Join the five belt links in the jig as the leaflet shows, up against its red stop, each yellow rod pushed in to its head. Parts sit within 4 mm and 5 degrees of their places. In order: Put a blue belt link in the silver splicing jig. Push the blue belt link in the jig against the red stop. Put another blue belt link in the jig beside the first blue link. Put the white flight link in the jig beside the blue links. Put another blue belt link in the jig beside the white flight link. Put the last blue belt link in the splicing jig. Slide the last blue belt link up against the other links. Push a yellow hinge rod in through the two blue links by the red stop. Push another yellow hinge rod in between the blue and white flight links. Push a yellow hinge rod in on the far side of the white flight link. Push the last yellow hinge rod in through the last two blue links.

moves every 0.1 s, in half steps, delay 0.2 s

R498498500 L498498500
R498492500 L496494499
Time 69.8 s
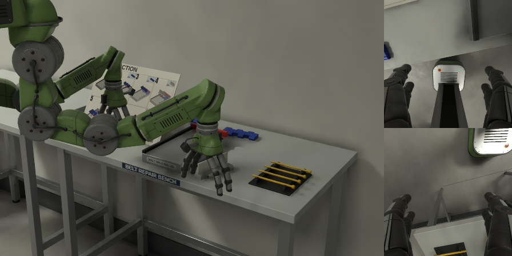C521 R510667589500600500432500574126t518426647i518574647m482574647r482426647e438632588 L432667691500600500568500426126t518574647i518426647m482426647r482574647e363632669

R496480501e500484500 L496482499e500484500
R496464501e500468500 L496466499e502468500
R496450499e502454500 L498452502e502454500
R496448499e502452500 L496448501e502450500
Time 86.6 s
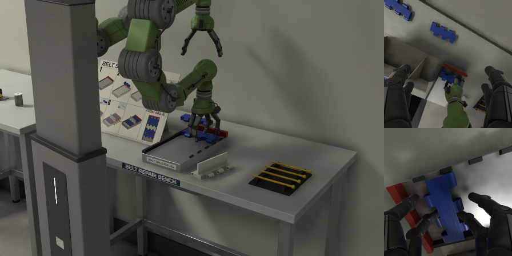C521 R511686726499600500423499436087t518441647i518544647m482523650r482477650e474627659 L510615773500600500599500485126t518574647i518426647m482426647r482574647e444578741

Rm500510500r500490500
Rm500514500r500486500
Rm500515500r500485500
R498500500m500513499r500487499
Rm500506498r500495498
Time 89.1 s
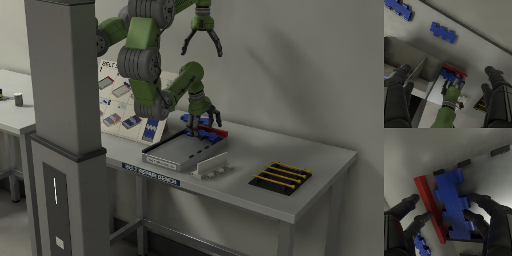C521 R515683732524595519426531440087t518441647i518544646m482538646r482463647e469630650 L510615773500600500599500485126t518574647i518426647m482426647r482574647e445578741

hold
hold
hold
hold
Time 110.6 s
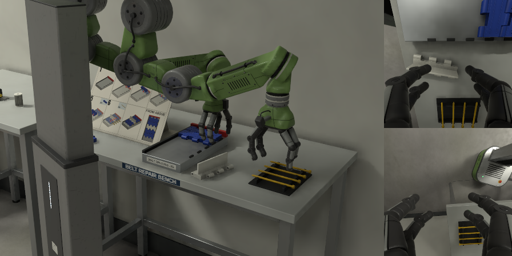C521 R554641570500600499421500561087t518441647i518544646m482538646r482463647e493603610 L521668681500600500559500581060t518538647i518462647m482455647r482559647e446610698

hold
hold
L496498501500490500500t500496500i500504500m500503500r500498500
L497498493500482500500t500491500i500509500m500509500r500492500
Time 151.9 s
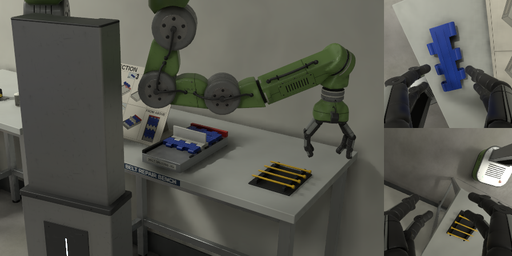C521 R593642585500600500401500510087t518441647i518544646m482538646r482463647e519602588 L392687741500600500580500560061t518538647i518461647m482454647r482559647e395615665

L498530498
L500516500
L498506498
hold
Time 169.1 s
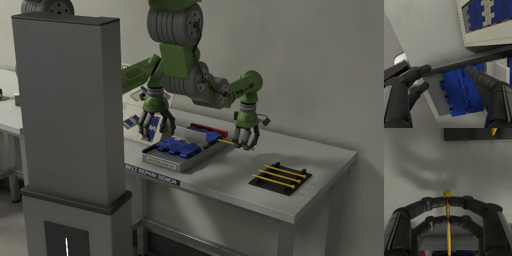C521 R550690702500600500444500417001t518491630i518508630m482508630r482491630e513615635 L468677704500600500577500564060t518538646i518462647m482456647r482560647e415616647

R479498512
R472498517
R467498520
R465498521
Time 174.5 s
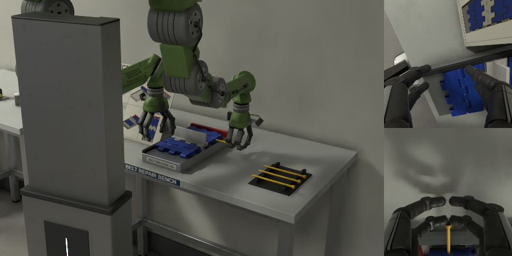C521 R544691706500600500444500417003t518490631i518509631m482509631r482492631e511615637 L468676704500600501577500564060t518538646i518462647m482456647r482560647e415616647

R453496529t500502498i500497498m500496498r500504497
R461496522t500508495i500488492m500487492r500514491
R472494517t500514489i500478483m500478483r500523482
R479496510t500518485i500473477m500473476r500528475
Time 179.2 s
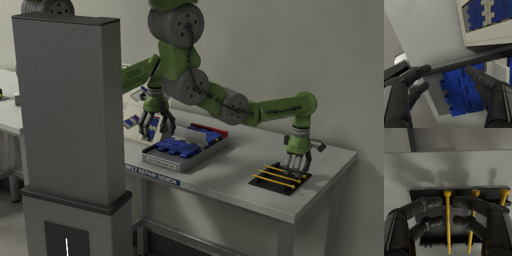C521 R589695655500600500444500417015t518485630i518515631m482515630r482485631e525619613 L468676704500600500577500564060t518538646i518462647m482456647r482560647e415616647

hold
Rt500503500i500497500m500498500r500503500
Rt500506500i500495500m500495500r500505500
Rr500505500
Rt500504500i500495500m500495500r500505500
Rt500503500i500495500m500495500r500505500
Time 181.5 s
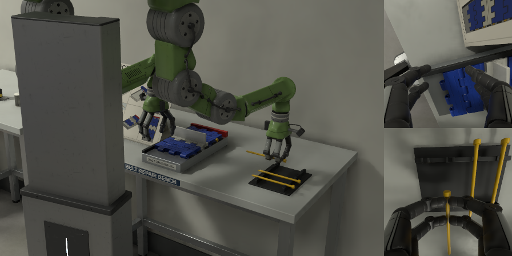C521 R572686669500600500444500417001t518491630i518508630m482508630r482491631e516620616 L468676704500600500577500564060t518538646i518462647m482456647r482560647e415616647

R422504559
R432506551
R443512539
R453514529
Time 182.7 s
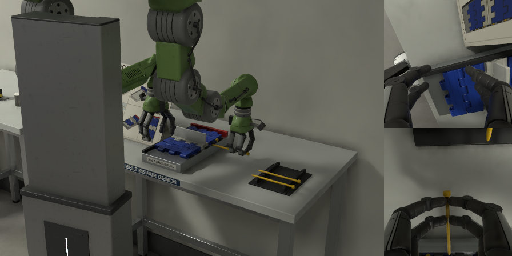C521 R545690690500600500444500417001t518491630i518508630m482508630r482491631e507622623 L468676704500600500577500564060t518538646i518462647m482456647r482560647e415616647

R486498507
R484498507
R484496507
R486498507
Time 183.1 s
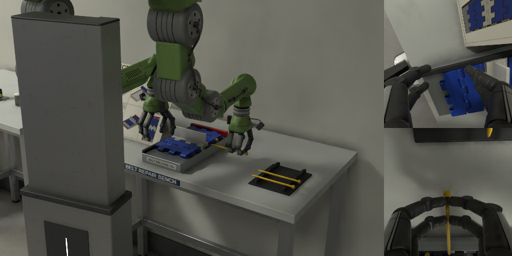C521 R544690691500600500444500417001t518491630i518508630m482508630r482491631e506622623 L468676704500600500577500564060t518538646i518462647m482456647r482560647e415616647

R484498509
R479498510
R474498515
R470498518
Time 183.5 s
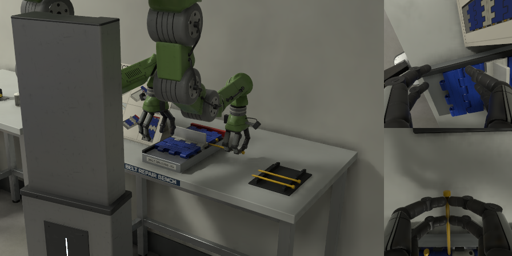C521 R541689693500600500444500417001t518491630i518508630m482508630r482491631e505622624 L468676704500600500577500564060t518538646i518462647m482456647r482560647e415616647

R468498518
R468498518
R467498520
R465498519
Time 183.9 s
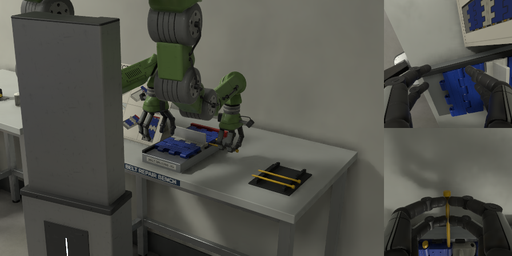C521 R535689697500600500444500417001t518491630i518508630m482508630r482491631e504621626 L468676704500600500577500564060t518538646i518462647m482456647r482560647e415616647

R468498518
R468498518
R475498513
R487498505
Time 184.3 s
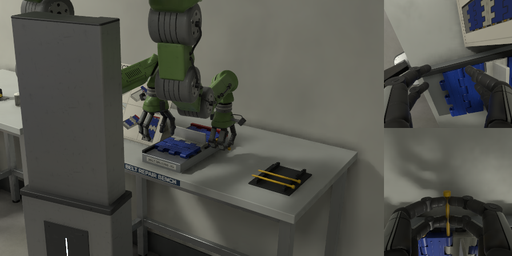C521 R528689701500600500444500417001t518491630i518508630m482508630r482491631e502621629 L468676704500600500577500564060t518538646i518462647m482456647r482560647e415616647

hold
hold
hold
hold
hold
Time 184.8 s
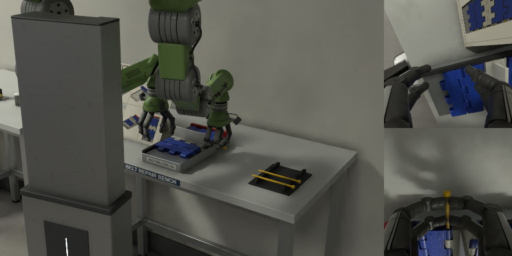C521 R525689703500600500444500417001t518491630i518508630m482508630r482491631e501621630 L467676704500600500577500564060t518538646i518462647m482456647r482560647e415616647

R500498498
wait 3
Rt500503498i500495498m500495497r500506497
Rt500499500i500499500m500499500r500501500
Ri500501500m500501500r500499500
Rt500498500i500502500m500502500r500498500
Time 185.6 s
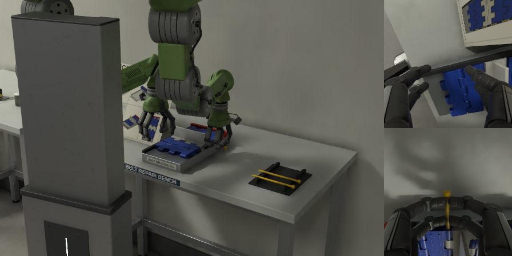C521 R525689703500600500444500417001t518491630i518508630m482508630r482491631e501621630 L467676704500600500577500564060t518538646i518462647m482456647r482560647e415616647

Rt500497500i500503500m500503500r500497500
Rt500495500i500507500m500506500r500495500
Rt500492500i500509500m500509500r500492500
Ri500508500m500508500
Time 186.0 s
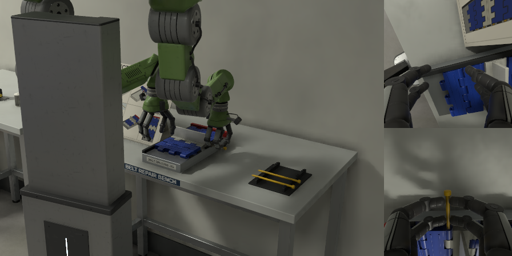C521 R525689703500600500444500417006t518488630i518510630m482510630r482488631e501621630 L467676704500600500577500564060t518538646i518462647m482456647r482560647e415616647

hold
hold
hold
hold
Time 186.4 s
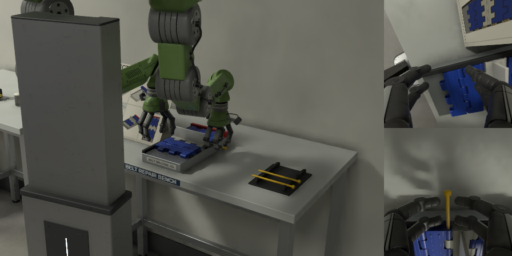C521 R525689703500600500444500417022t518481630i518519631m482519630r482481631e501621630 L467676704500600500577500564060t518538646i518462647m482456647r482560647e415616647

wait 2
R515500487
R534502474
R546502467
R551502464
R546502467
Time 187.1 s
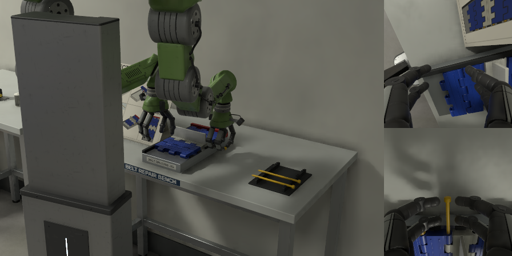C521 R529690701500600500444500417022t518481630i518519631m482519630r482481631e502621628 L467677704500600500577500564060t518538646i518462647m482456647r482560647e415616647

R534502474
R517500485
hold
hold
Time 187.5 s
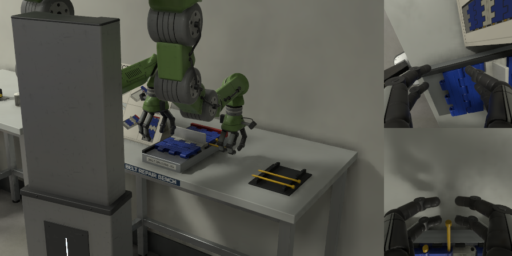C521 R538690695500600500444500417022t518481630i518519631m482519630r482481631e505622625 L468676704500600500577500564060t518538646i518462647m482456647r482560647e415616647

hold
hold
R500498498t500504501i500497500m500497500r500503500
Rt500506501i500495500m500495500r500505500
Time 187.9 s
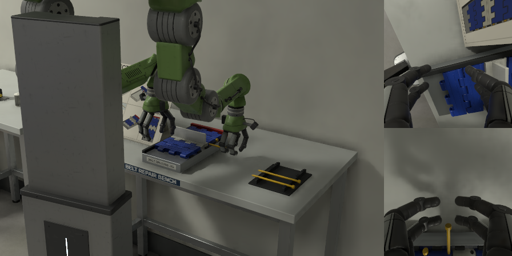C521 R539690694500600500444500417022t518481630i518519631m482519630r482481631e505622625 L467676704500600500577500564060t518538646i518462647m482456647r482560647e415616647

R498500498r500505500
R496504497t500504500i500495500m500495500r500505500
Rt500503500i500495500m500495500r500505500
R493500503t500503500i500495500m500495500r500505500
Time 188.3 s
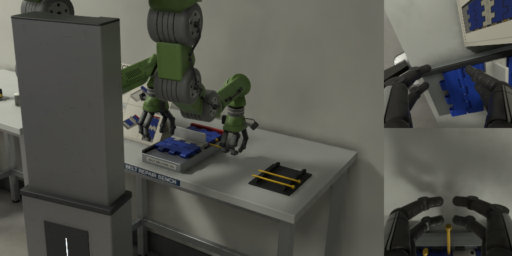C521 R539690694500600500444500417013t518486631i518515631m482515631r482485631e505622625 L468676704500600500577500564060t518538646i518462647m482456647r482560647e415616647

R477498513t500503500i500495500m500495500r500505500
R461498522t500504500i500495500m500495500r500505500
R453498529t500504500i500495500m500495500r500505500
R450496532t500504500i500496500m500496500
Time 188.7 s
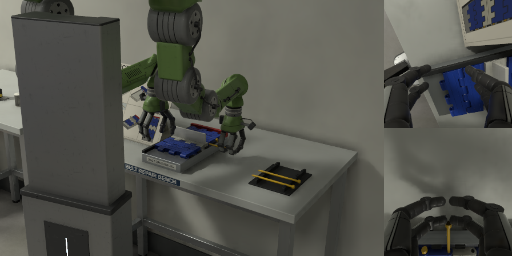C521 R536691696500600500444500417003t518490631i518509631m482509631r482491631e504622625 L468676704500600500577500564060t518538646i518462647m482456647r482560647e415616647

R455494529t500500499i500499499m500499499r500502499
R462496523t500505496i500491495m500491495r500510494
R472496517t500512491i500482487m500482487r500519486
R479496510t500518486i500475479m500474478r500526477
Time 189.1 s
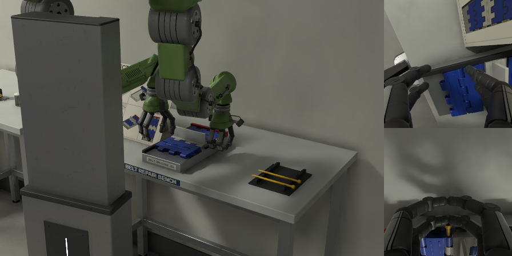C521 R527691703500600500444500417000t518492631i518506631m482507631r482493631e502621629 L467676704500600500577500564060t518538646i518462647m482456647r482560647e415616647

Rt500518486i500474478m500473477r500527476
Rr500527477
hold
hold
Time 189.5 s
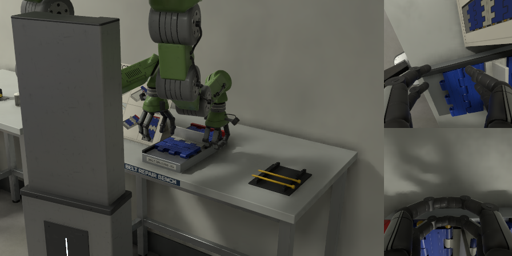C521 R524690705500600500444500417000t518495629i518504629m482505630r482495630e501621631 L468676704500600500577500564060t518538646i518462647m482456647r482560647e415616647

hold
R519492479i500475479m500474479r500526478
R542486456t500511491i500482486m500481486r500519485
R563484434t500499498i500498496m500497496r500503496e513502456
R572484421t500491501i500510500m500509500r500491500
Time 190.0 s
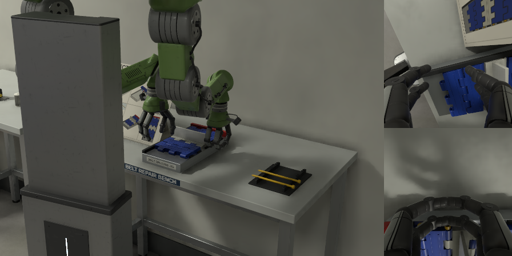C521 R526689702500600500444500417000t518495629i518504629m482505630r482495630e501621630 L467677704500600500577500564060t518538646i518462647m482456647r482560647e415616647

R577490414t500491502i500511502m500510501r500490501
R579494415t500493502m500509502
R581496417r500495501
R580496421i500502500
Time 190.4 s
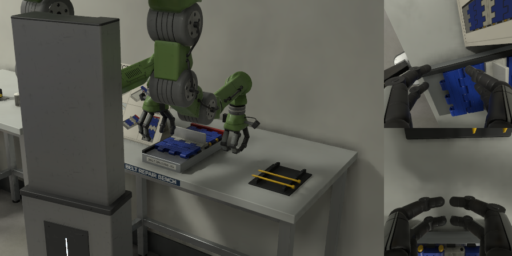C521 R542687686500600501444501417010t518486630i518512630m482512630r482488630e503622619 L468676704500600500577500564060t518538646i518462647m482456647r482560647e415616647

R580494421
R580492419
R580492419
R580492421
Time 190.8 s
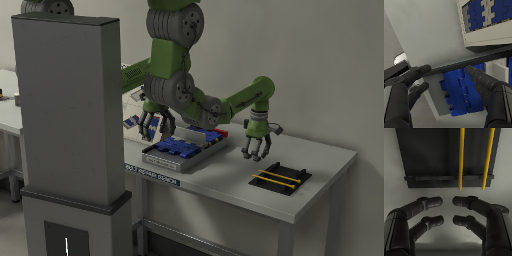C521 R559686669499600501444500417015t518484631i518515631m482515631r482485631e507623612 L468676704500600500577500564060t518538646i518462647m482456647r482560647e415616647

R577492426
R570494431
R555498444
R539498459
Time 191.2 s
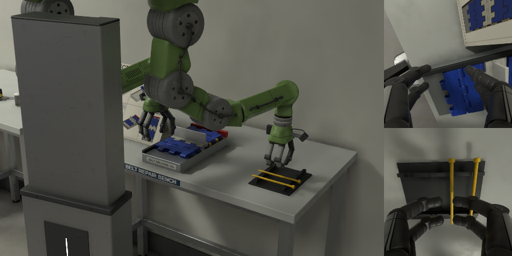C521 R576685652499600501444500417015t518484631i518515630m482515631r482485631e512621608 L468676704500600500577500564060t518538646i518462647m482456647r482560647e415616647

R519498475
R504498491
hold
hold
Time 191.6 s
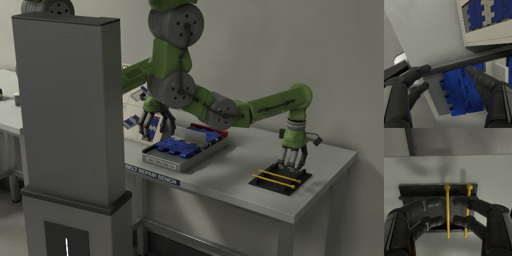C521 R583685645499600501444500417015t518484631i518515630m482515631r482485631e516621606 L468676704500600500577500564060t518538646i518462647m482456647r482560647e415616647

R498498500
hold
R498498502
hold
hold
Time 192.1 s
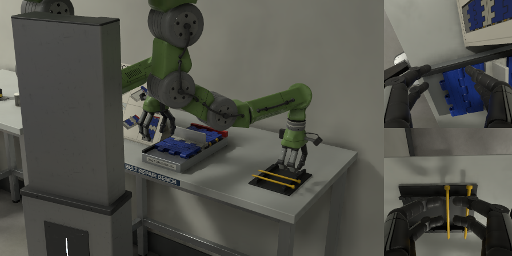C521 R583685645500600500444500417015t518484631i518515630m482515631r482485631e516621606 L468676704500600500577500564060t518538646i518462647m482456647r482560647e415616647

hold
R496514499
R496530499
R498534498
R498530498
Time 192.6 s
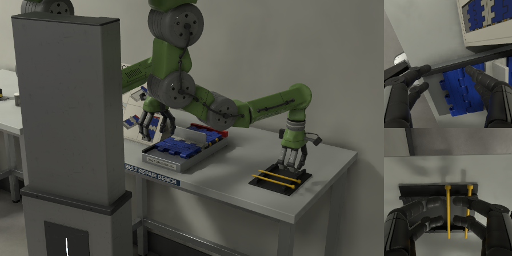C521 R583686645500600500444500417015t518484631i518515630m482515631r482485631e516621606 L468676704500600500577500564060t518538646i518462647m482456647r482560647e415616647

R498526500
R496522499
R496512499
hold
